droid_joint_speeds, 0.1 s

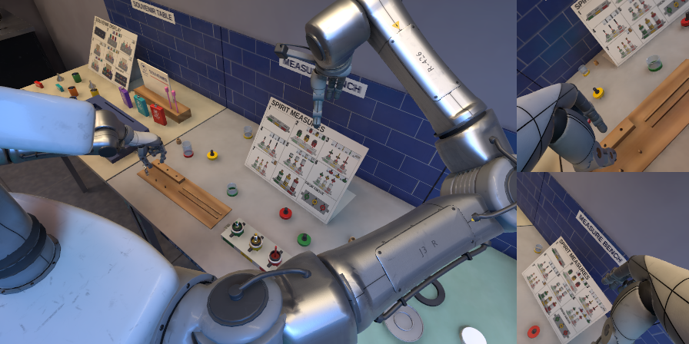R joints 77 63 -36 105 -109 99 -129, 600 -205 500, 0 0 -100, 100 0 0, 104, tips 9 -10 133, 25 112 135, 7 113 135, -11 113 131. L joints 31 70 -50 112 55 -43 23, 606 341 127, -1 -1 -100, -87 50 1, 14, tips 15 -29 135, 17 -72 136, 7 -47 80, -11 -44 71. Torso joints 870. Base. Camera -2 -281 892, 65 24 -72, 36 -93 1

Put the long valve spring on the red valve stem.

[0.00, 0.00, 0.00, 0.00, 0.00, 0.00, 0.00, 0.00, 0.000, 0.000, 0.000, 0.000, 0.000, 0.000, 0.000, 0.000, 0.000, 0.000, 0.000, 0.000, 0.12, 0.17, -0.05, -0.49, 0.79, 0.27, -0.80, 0.86, 0.000, 0.000, 0.000, 0.000, 0.000, 0.000, 0.000, 0.000, 0.000, 0.000, 0.000, 0.000, 0.000, 0.000, 0.000, 0.00]
